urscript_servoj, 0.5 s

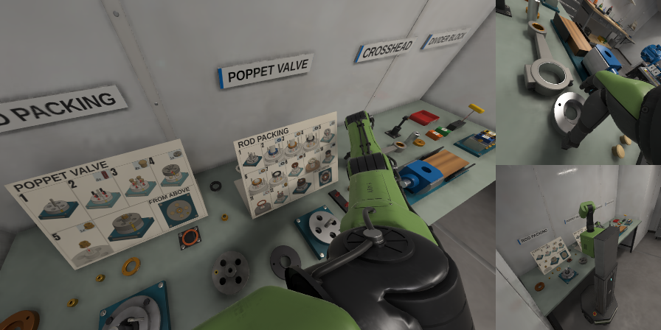R joints 42 54 34 -95 96, 354 -725 41, 0 0 -100, -76 -65 0, 96, tips 15 -17 121, 21 110 122, 4 111 123, -12 111 120. Torso joints 697. Base. Head -26 49. Camera 120 -35 600, 59 -29 -75, -44 -90 0
servoj([0.7301, 0.9347, 0.5859, -1.6546, 1.6765])
rq_move(0)
set_thumb([0.015, -0.017, 0.121])
set_index([0.021, 0.110, 0.122])
set_middle([0.004, 0.111, 0.123])
set_ring([-0.012, 0.111, 0.120])
set_torso([0.697])
set_base([0.000, 0.000, 0.0000])
set_head([-0.4512, 0.8491])

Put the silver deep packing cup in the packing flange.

servoj([0.7201, 0.9173, 0.5499, -1.5975, 1.6811])
rq_move(1)
set_base([0.000, 0.000, 0.0005])
